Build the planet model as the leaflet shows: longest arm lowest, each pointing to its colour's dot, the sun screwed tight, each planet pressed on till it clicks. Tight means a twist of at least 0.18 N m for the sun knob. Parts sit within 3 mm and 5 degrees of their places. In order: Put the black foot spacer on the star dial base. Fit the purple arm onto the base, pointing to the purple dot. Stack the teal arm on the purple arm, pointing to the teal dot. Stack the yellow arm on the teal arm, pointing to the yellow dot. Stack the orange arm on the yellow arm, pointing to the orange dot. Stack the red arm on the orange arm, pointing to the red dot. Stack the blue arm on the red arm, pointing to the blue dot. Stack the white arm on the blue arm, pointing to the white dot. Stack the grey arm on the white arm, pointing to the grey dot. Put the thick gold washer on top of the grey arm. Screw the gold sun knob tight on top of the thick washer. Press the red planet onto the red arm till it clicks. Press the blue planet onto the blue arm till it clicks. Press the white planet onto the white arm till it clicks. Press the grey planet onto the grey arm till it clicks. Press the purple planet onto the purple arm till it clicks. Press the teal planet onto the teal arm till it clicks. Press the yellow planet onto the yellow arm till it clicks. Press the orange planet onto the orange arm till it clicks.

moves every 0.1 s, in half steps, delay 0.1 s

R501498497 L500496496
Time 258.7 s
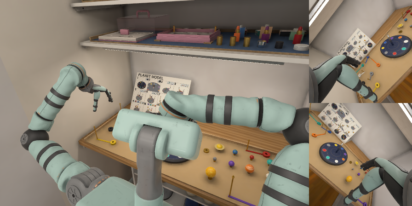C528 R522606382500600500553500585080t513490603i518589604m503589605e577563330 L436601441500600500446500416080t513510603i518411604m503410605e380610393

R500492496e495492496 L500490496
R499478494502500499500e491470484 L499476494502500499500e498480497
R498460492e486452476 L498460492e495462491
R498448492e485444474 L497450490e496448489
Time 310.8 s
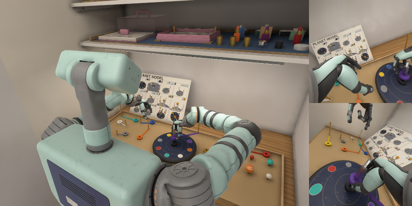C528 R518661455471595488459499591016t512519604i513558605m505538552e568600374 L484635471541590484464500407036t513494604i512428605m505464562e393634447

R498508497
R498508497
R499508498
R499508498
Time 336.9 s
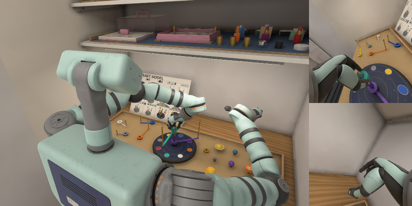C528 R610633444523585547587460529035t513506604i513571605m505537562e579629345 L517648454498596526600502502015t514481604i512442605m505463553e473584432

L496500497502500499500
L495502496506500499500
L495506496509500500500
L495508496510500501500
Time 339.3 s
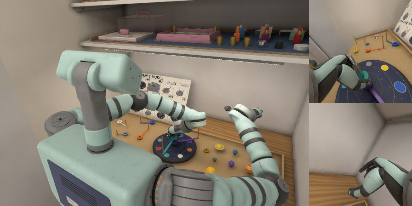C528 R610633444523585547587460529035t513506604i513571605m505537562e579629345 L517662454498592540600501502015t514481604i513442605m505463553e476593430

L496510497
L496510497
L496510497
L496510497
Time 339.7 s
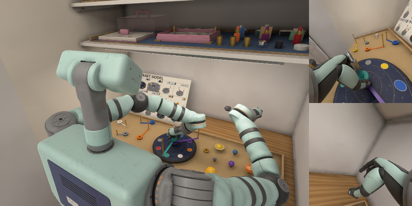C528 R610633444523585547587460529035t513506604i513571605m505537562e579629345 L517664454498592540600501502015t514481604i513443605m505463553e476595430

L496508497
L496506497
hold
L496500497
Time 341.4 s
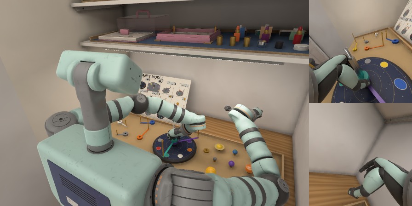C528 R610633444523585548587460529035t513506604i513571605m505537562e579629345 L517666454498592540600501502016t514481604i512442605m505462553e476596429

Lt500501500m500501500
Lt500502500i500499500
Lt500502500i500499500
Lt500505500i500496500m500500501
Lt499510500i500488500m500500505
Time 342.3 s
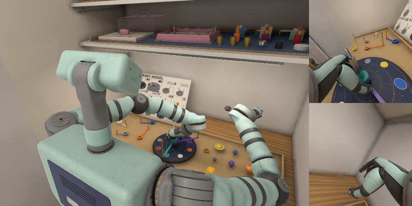C528 R610633444523585548587460529035t513506604i513571605m505537562e579629345 L517666454498592540600501502034t513493604i512428605m505464559e476596429

Lt500499500
Lt500499500
Lm500500501
L495486496
L495472491
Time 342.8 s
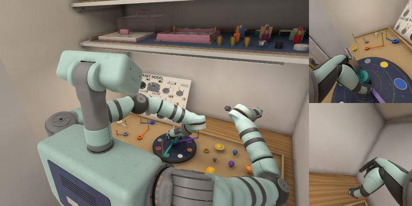C528 R610633444523585547587460529035t513506604i513571605m505537562e579629345 L517666454498592540600501502034t513493604i512428605m505464562e476596429

L494448490
L495420491
L496406493
L497406495
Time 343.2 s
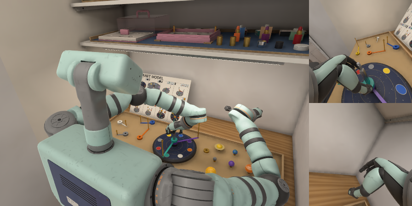C528 R610633444523585548587460529035t513506604i513571605m505537562e579629345 L516652452499591540600501502034t513493604i512428605m505464562e475587431

L496412500501502502500
L491426505501508502500
L484454513500518500500
L478482522500528500500
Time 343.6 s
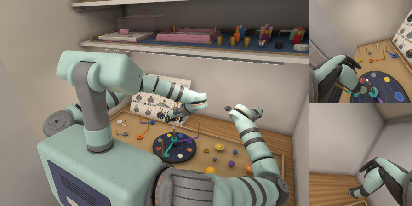C528 R610633444523585548587460529035t513506604i513571605m505537562e579629345 L516635453500591541600501497034t513493604i512428605m505464562e472573430

L475496525502532499500
L475498525502532499500e463490532
L476496527503534501500e460490531
L476498527502534499500
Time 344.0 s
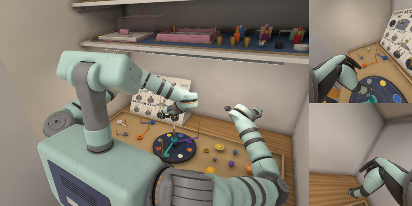C528 R610633444523585547587460529035t513506604i513571605m505537562e579629345 L511634459511591540596501472034t513493604i512428605m505464562e464567436

L477498524502532499500
L475498525502532499500
L476496527502534499500
L476496527502534499500
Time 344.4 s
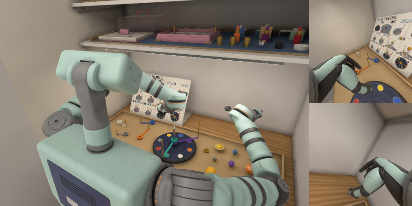C528 R610633444523585548587460529035t513506604i513571605m505537562e579629344 L507634465522590537586501448034t513493604i512428605m505464562e454564442

L474496528502532499500
L475498530501532497500
L477498529501534497500
L476496527502534499500
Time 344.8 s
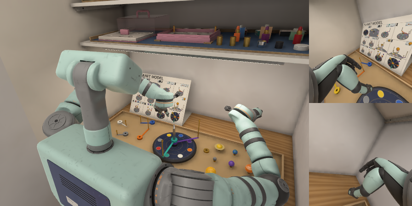C528 R610633444523585548587460529035t513506604i513571605m505537562e579629344 L503634471532589531569500428034t513493604i512428605m505464562e442562448

L476498527502532499500
L476498527499532498500
L477498529499534498500
L477498529501534497500
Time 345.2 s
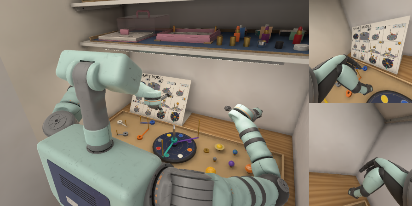C528 R610633444523585548587460529035t513506604i513571605m505537562e579629344 L498634477539589522549500413034t513493604i512428605m505464562e429562452

L477498529501532497500
L477496529501532497500
L477496529501534497500
L477496529501534497500
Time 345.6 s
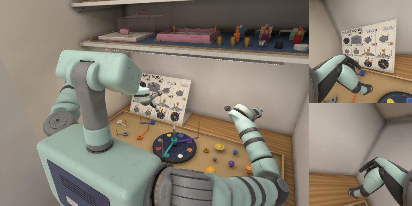C528 R610633444523585548587460529035t513506604i513571605m505537562e579629344 L494634484545588512525500403034t513493604i512428605m505464562e414565454

L478496531501534497500
L478498531499534498500
L477498529498532497500
L480496530500532496500
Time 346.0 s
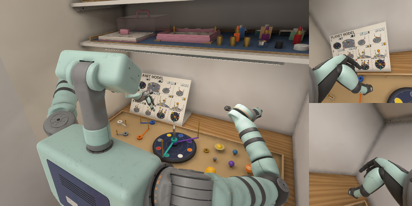C528 R610633444523585548587460529035t513506604i513571605m505537562e579629344 L489634490548588499498500400034t513493604i512428605m505464562e402568454

L482498526499530498500
L484496520499524498500
L489496513501516497500
L493496508501510497500
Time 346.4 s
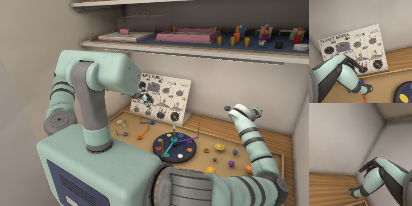C528 R610633444524585547587460529035t513506604i513571605m505537562e579629345 L486634496548587489478499402034t513493604i512428605m505464562e395570453

hold
L499496498500502500500
hold
hold
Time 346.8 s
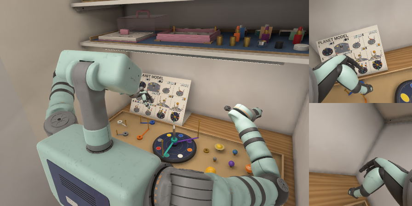C528 R610633444524585547587460529035t513506604i513571605m505537562e579629345 L485634497548587487474500403034t513493604i512428605m505464562e394570453

hold
hold
L500498496
L502498495
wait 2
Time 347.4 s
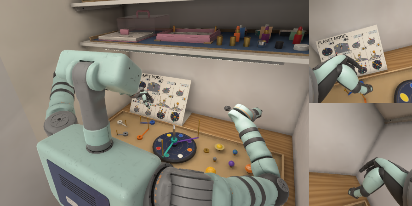C528 R610633444524585547587460529035t513506604i513571605m505537562e579629345 L486634496548587487474500403034t513493604i512428605m505464562e394570453

hold
L500498496499500498500
L508498489492498493500
L524498473480494484500
L542498456464488472500
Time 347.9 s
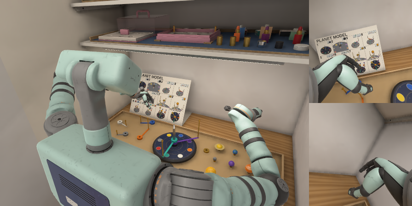C528 R610633444524585547587460529035t513506604i513571605m505537562e579629345 L488634495552584483476496403034t513493604i512428605m505464562e394571453

L556494441445482460500
L566486429428478449500
L573472422411472440500
L574456424393466436500
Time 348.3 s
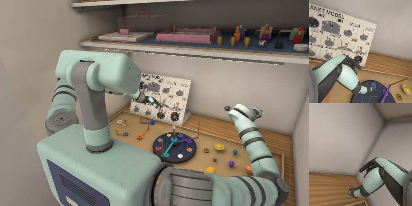C528 R610633444523585547587460529035t513506604i513571605m505537562e579629345 L502632481579549462483458411034t513493604i512428605m505464562e396577455

L566442433375460432500
L553432455358456430500
L536428478344456429500
L513434507333456431500
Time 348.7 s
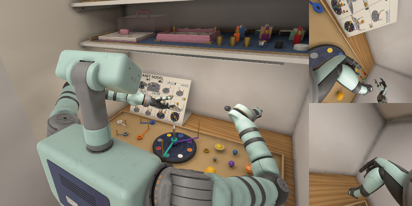C528 R610633444523585547587460529035t513506604i513571605m505537562e579629345 L516617470594469484466409476034t513493604i512428605m505464563e397588458

L491450533324456431500
L470474553321458430500e487590489
L453502563323460429500e483590482
L439528564328462429500e477592476
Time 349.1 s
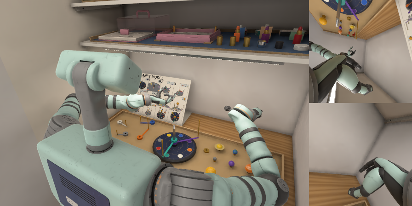C528 R610633444523585547587460529035t513506604i513571605m505537562e579629345 L512608482562465570421469554034t513493604i512428605m505464563e395606457

L429548558335460430500e474586469
L424562545347460432500e473580465
L423568530361460436500e471570461
L426570519376460441500e474562462
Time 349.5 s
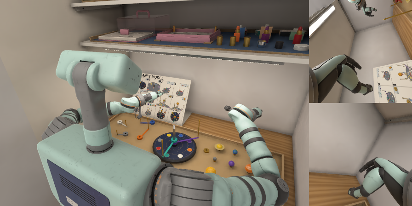C528 R610633444523585547587460529035t513506604i513571605m505537562e579629345 L496622494539544581421561505034t513493604i512428605m505464563e388623450

L432564506391462449500
L441556496408466458500
L450544493426470466500
L461532492444476474500
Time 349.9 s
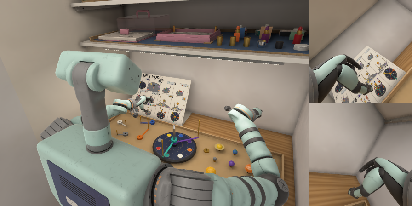C528 R610633444523585547587460529035t513506604i513571605m505537562e579629345 L482637494546579541453561436034t513493604i512428605m505464563e382634442

L473520492462482482500
L485510494479490491500
L495502496
hold
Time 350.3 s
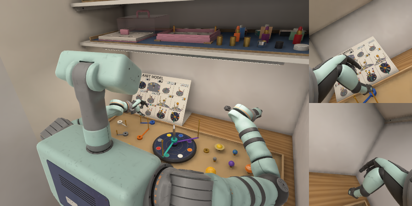C528 R610633444524585547587460529035t513506604i513571605m505537562e579629345 L477642492552581526468547418034t513493604i512428605m505464563e379638438

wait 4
L499496498
hold
hold
L493502492497498502500
L489510485492494502500
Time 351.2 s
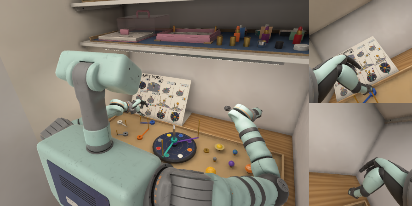C528 R610633444524585547587460529035t513506604i513571605m505537562e579629345 L477642492552582526468547418034t513493604i512428605m505464563e379638438

L481520474488490502500
L474530462484488504500
L469534458480486505500
L469534458479484503500
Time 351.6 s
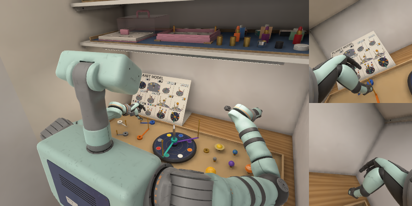C528 R610633444523585547587460529035t513506604i513571605m505537562e579629345 L473647487548585522473538412034t513493604i512428605m505464563e377640435

L469534458479484503500
L468532456480486502500
L467530457480486502500
L465530458480484502500
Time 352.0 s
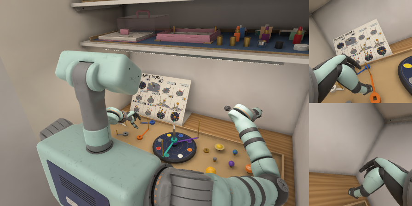C528 R610633444523585547587460529035t513506604i513571605m505537562e579629345 L466655478545588514483524404034t513493604i512428605m505464563e374644429

L464528456479484500500
L464524456480486497500
L462522457481486499500
L462526457483484498500
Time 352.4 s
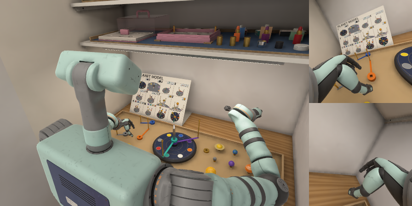C528 R610633444523585547587460529035t513506604i513571605m505537562e579629345 L458661468545589505495509401034t513493604i512428605m505464563e369647421

L471532464490484499500e481508462
L480536472496488500500e490512466
L490528483498492501500
L495518491
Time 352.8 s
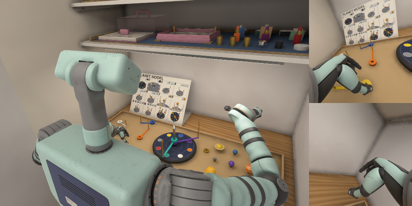C528 R610633444524585548587460529035t513506604i513571605m505537562e579629345 L452669460545589503506500400034t513493604i512428605m505464563e364649413

hold
L499500498
hold
hold
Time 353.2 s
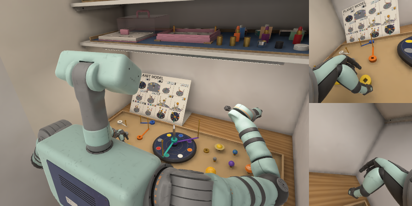C528 R610633444524585547587460529035t513506604i513571605m505537562e579629345 L451672459545589503507500400034t513493604i512428605m505464563e364650411

hold
L499500498
L499504498
L499508498
L499508498
L499508498
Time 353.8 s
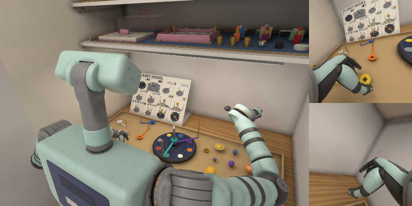C528 R610633444524585547587460529035t513506604i513571605m505537562e579629345 L451673459545589503507500400034t513493604i512428605m505464563e364651410

L499508498
L499508498
L499510498
L499510498
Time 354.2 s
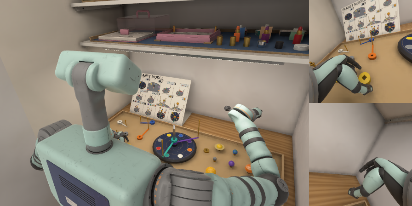C528 R610633444524585547587460529035t513506604i513571605m505537562e579629345 L451675459545589503507500400034t513493604i512428605m505464563e364651409

L497508499
L500504500499498498500
L500502500
L499500498500500500500
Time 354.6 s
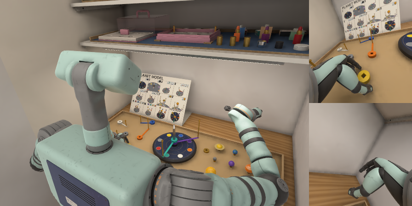C528 R610633444524585547587460529035t513506604i513571605m505537562e579629345 L451678459545589503508500400034t513493604i512428605m505464563e364652408

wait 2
Lt500498500i500502500
Lt500495500i500505500
Li500505500
Lt500495500i500505500
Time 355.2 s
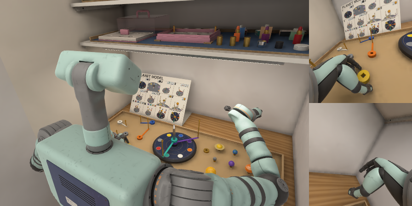C528 R610633444524585547587460529035t513506604i513571605m505537562e579629345 L451678459545589503508499400032t513492604i512430605m505464563e364652408

Lt500496500i500505500
Lt500496500i500505500
Lt500496500i501505500
Lt500496500i501505500
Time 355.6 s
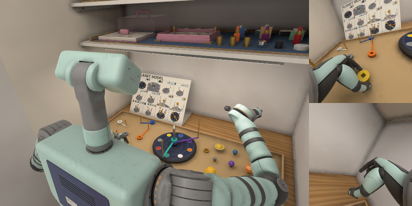C528 R610633444524585547587460529035t513506604i513571605m505537562e579629345 L451678459545589503508500400024t513486604i512436605m505464563e364652408

Lt500496500i500505500
Lt500496500i499500500
Li500504499
Lt501484496i502517495m500500498
Lt503471490i505530489m500500497
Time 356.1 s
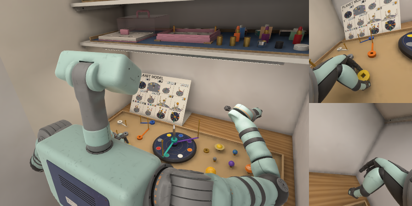C528 R610633444524585547587460529035t513506604i513571605m505537562e579629345 L451678459545589503508500400019t513483605i513439605m505464563e364652408

Lt504465485i506534484
Li506533485m500500497
Lt502469489i505530488m500500497
Lt501477493i504524492
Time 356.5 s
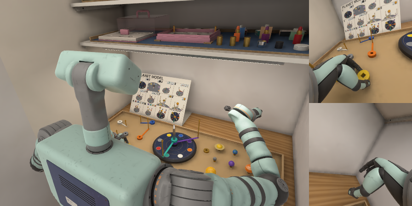C528 R610633444524585547587460529035t513506604i513571605m505537562e579629345 L451678460545589503508499400016t514481604i513441605m505464559e364652408

Lt500484496i502517495m500500497
L499496498
L499488498m500500497
L499474498
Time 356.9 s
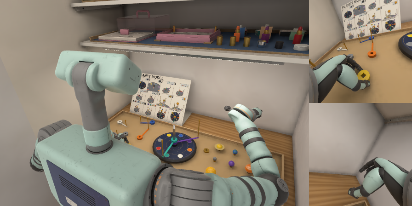C528 R610633444524585547587460529035t513506604i513571605m505537562e579629345 L451678460545589503508499400017t513482604i514441605m505464556e364652408

L507454505500502500500
L519434514500504500500t502481495i501518495m500499498e520488553
L533428518500508500500t503477493i502522493e531484568
L543430520501512502500t503473491i503526490e542484571
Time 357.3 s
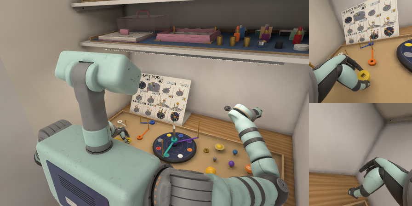C528 R610633444524585547587460529035t513506604i513571605m505537562e579629345 L454667462545589502506499400017t512482604i513441605m505463553e366650414

L548434517499518503500t504470489i505529488
L551438513498524501500t504467487i505532486
L552444507500526500500t504464485i506534484
L552452503501528502500i507534484
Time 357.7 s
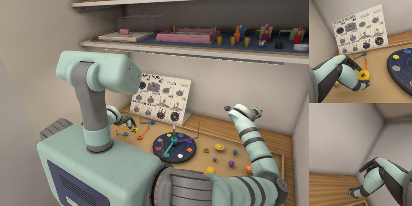C528 R610633444524585547587460529035t513506604i513571605m505537562e579629345 L465654465544590495491499400016t513481604i512441605m505463553e375646429

L555458499501528502500
L555462497500528500500
L556466494500528500500
L560470492500528500500
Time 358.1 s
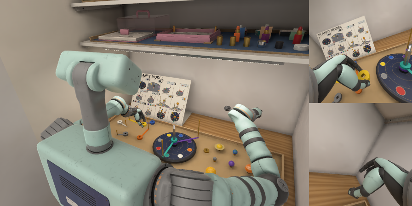C528 R610633444524585547587460529035t513506604i513571605m505537562e579629345 L478645465540590486470499405016t513481604i512441605m505463553e385641440

L566470486502528499500
L570472477502528499500
L572474473500528500500e573492521
L574478472501528502500e577494514
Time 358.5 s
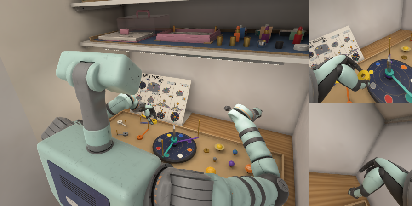C528 R610633444524585547587460529035t513506604i513571605m505537562e579629345 L493640462536591478450499414016t513481604i512441605m505463553e398637447

L574482472501528502500e575494511
L574486472502528499500
L565492477502524499500
L551498485500520500500
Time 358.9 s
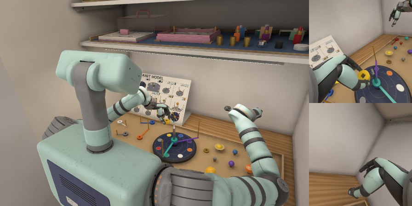C528 R610633444524585547587460529035t513506604i513571605m505537562e579629345 L509637456529591472432499427016t513481604i512441605m505463553e415635449

L534502490499514498500
L519502496501508497500
L508500498502504499500
hold
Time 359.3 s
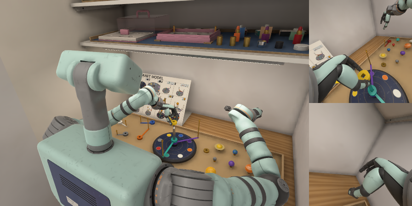C528 R610633444523585547587460529035t513506604i513571605m505537562e579629345 L516638455526591469425499433016t513481604i512441605m505463553e422635449

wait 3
L497498499
L496498500
hold
hold
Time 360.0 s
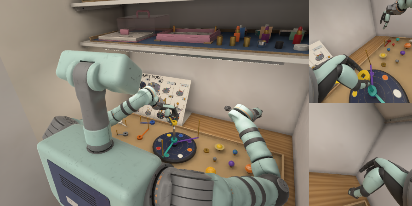C528 R610633444523585547587460529035t513506604i513571605m505537562e579629345 L516638455526591469425499433016t513481604i512441605m505463553e423635449

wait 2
L498496497503502501500
L500500496505506502500t502465485
L500504496506508503500
L500506496
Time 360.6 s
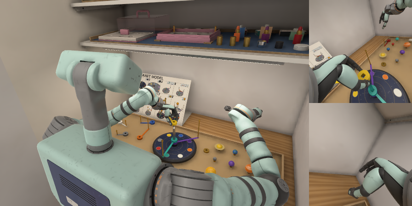C528 R610633444523585547587460529035t513506604i513571605m505537562e579629345 L516638454525592470424500435016t513481604i512441605m505463553e423635449

L498506497503502501500
L497508499
L497508499
L499508498
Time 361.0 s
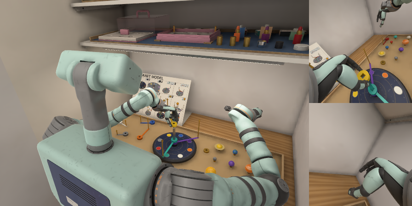C528 R610633444523585547587460529035t513506604i513571605m505537562e579629345 L517641454523593472422500437016t511481604i512441605m505463553e423636449

L499508498
L497508499
L497508499
L497506499
